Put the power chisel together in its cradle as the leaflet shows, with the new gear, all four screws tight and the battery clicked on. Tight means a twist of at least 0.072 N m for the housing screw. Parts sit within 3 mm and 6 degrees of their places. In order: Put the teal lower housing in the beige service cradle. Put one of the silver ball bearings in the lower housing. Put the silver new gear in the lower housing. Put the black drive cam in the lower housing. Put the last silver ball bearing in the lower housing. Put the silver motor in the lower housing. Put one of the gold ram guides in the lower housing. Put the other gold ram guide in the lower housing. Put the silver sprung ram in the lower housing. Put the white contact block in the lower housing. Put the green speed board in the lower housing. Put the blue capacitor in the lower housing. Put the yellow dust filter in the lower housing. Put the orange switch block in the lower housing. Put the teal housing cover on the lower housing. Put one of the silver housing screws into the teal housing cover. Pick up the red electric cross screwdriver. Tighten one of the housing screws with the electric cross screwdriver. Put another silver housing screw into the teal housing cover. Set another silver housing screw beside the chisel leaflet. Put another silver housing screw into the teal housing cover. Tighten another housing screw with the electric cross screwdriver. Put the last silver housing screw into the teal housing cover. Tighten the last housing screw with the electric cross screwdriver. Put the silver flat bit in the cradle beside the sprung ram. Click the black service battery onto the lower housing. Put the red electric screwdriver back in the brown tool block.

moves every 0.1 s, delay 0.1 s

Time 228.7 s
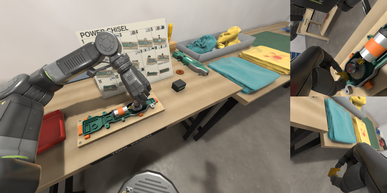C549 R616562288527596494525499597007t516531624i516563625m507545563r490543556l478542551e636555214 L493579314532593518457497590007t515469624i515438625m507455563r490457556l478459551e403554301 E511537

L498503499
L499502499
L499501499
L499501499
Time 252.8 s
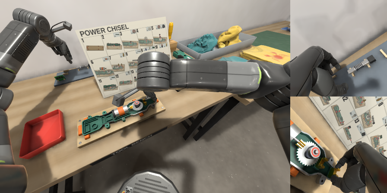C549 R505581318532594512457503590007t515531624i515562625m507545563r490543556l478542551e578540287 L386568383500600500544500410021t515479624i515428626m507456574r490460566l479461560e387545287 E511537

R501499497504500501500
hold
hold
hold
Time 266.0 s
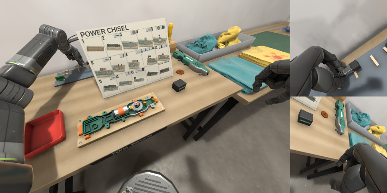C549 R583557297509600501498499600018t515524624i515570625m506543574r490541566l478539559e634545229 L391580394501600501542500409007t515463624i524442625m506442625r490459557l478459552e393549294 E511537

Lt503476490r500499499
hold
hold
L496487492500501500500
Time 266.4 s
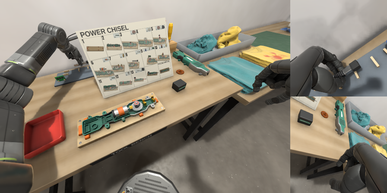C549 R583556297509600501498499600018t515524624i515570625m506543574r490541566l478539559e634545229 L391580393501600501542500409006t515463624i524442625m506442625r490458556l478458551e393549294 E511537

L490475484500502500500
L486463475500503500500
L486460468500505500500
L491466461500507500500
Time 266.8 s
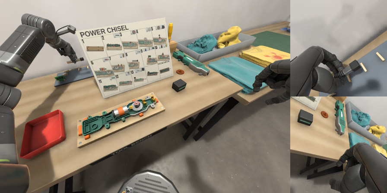C549 R583556297509600501498499600018t515524624i515570625m506543574r490541566l478539559e634545229 L386567384500600501538501408006t515463624i524442625m506442625r490458556l478458551e387546288 E511537

L498478456500509500500
L504489451499511500500
L508495447499513500500
L512497445499513500500
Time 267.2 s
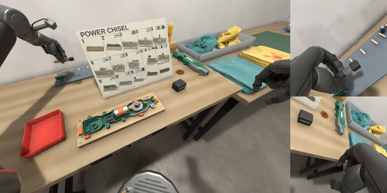C549 R583556297509600501498499600018t515524624i515570625m506543574r490541566l478539559e634545229 L387562365500600501524501403006t515463624i524442625m506442625r490458556l478458551e375548273 E511537

L514496445499513499500
L515496445499512499500
L517497446499512499500
L526499451499510500500
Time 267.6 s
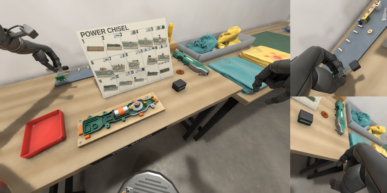C549 R583556298509600501498499600018t515524624i515570625m506543574r490541566l478539559e634545230 L394561341500600501505501400006t515463624i524442625m506442625r490458556l478458551e367549255 E511537

L535499458499507499500
L542499465499504499500
L546500468499503499500
L547501469499503500500
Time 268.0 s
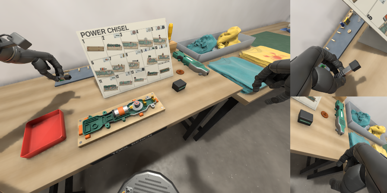C549 R583557298509600501498499600018t515524624i515570625m506543574r490541566l478539559e634545230 L409561328500600501500501400006t515463624i524442625m506442625r490458556l478458551e365550249 E511537

L547501469500503500500
L546501470500503499500
L547501471
L549502477499499499500e511491533
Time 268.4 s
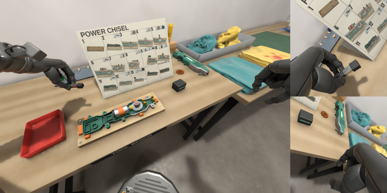C549 R583557298509600501498499600018t515524624i515570625m506543574r490541566l478539559e634545230 L428562316500600501496501400006t515463624i524442625m506442625r490458556l478458551e366549255 E511537

L551503486499496500500
L553503496499492500500e530484559
L554504504499489500500
L554503507500488500500e547478560
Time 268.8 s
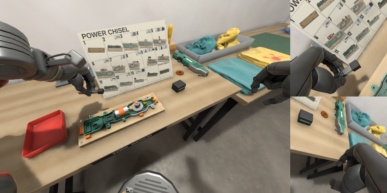C548 R583557298509600501498499600018t515524624i515570625m506543574r490541566l478539559e634545230 L449564314500600500506500400006t515463624i524442625m506442625r490458556l478458551e378544278 E511537

L555503504500489499500e551469549
L553502501500489499500e552461538
L554501499500488500500t502476490r500499500e556455530
L554504501500488500500e560454522
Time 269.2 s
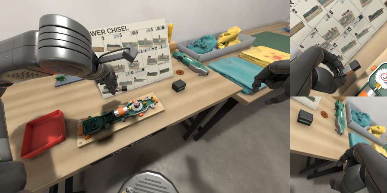C549 R583557298509600501498499600018t515524624i515570625m506543574r490541566l478539559e633545230 L472566315500600500523500403006t515463624i524442625m506442625r490458556l478458551e399528295 E511537

L555507503500488500500e564456515
L553511502500489499500e564460508
L549515500501489499500e562470505
L536514498501491499500e549480502
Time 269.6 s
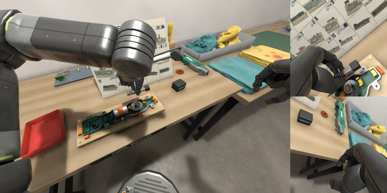C549 R583557298509600501498499600018t515524624i515570625m506543574r490541566l478539559e633545230 L494571317500600500539500408006t515463624i524442625m506442625r490457556l478458551e425512299 E511537

L521511498500495499500e531488499
R498498500500500500500 L508504499500498499500
L501501499
hold
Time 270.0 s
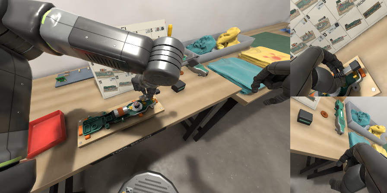C548 R583557298509600501498499600018t515524624i515570625m506543574r490541566l478539559e633545230 L500575317500600500543500410006t515463624i524442625m506442625r490457556l478458551e434509300 E511537

hold
hold
hold
hold
hold
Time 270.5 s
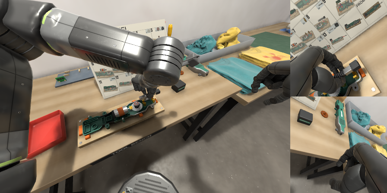C548 R583557298509600501498499600018t515524624i515570625m506543574r490541566l478539559e633545230 L500574317500600500543500410006t515463624i524442625m506442625r490457556l478458551e434509300 E511537

L498499500
L497499500
hold
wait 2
L500501499
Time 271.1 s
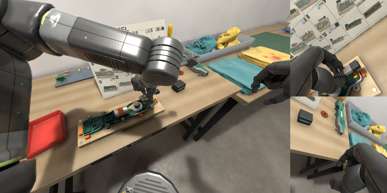C548 R583557298509600501498499600018t515524624i515570625m506543574r490541566l478539559e633545230 L500575317500600500543500410006t515463624i524442625m506442625r490457556l478458551e433509300 E511537

L500503499500500499500
L500505500499501498500
L499506500498502497500
L499508500498502497500
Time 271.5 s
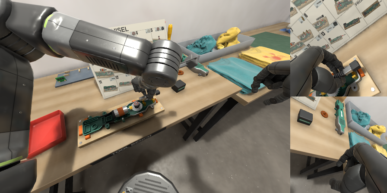C548 R583558298509600501498499600018t515524624i515570625m506543574r490541566l478539559e633545230 L500577317503600498541497409006t515463624i524442625m506442625r490457556l478458551e432511301 E511537

L498507500
L498505500500501499500
L499503499
hold
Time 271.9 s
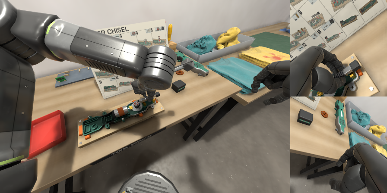C548 R583557298509600501498499600018t515524624i515570625m506543574r490541566l478539559e633545230 L500580317504600498540496409006t515463624i524442625m506442625r490457556l478458551e431513302 E511537

L499500499
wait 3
L499500499
L500501499
L500502499
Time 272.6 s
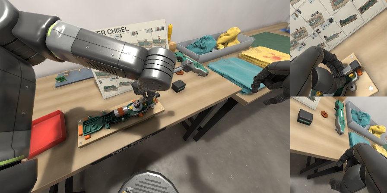C548 R583557298509600501498499600018t515524624i515570625m506543574r490541566l478539559e633545230 L500580317504600498540496409006t515463624i524442625m505442625r490457556l478458551e431513302 E511537

L499502499
hold
L498501500
hold
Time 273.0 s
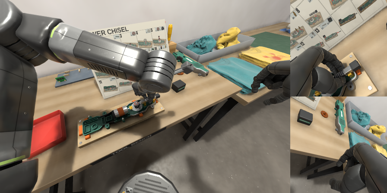C548 R583557298509600501498499600018t515524624i515570625m506543574r490541566l478539559e633545230 L500581317504600498540496409006t515463624i524442625m505442625r490457556l478458551e431514302 E511537

L499500499
L499499499
hold
hold
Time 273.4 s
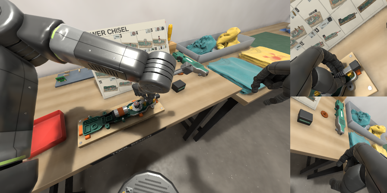C548 R583557298509600501498499600018t515524624i515570625m506543574r490541566l478539559e633545230 L500582317504600498540496409006t515463624i524442625m505442625r490457556l478458551e432514302 E511537

L499500499t501476490i498513495m500511495
L499501499
L498502500
L498502500
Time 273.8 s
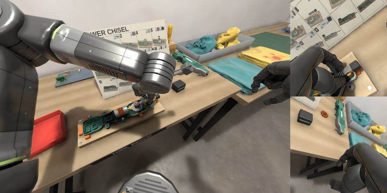C548 R583557298509600501498499600018t515524624i515570625m506543574r490541566l478539559e633545230 L500583317504600498540496409006t515464624i524442625m506442625r490457556l478458551e432515303 E511537

hold
L499501499
L498502499
L498502499
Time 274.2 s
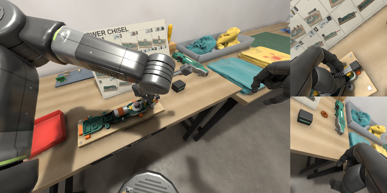C548 R583558298509600501498499600018t515524624i515570625m506543574r490541566l478539559e633545230 L500583317504600498540496409006t515464624i524443625m506443625r490457556l478458551e432515303 E511537

hold
hold
L498502499t501487496i498506498m500505498
Lt500499500i500500501m500501500
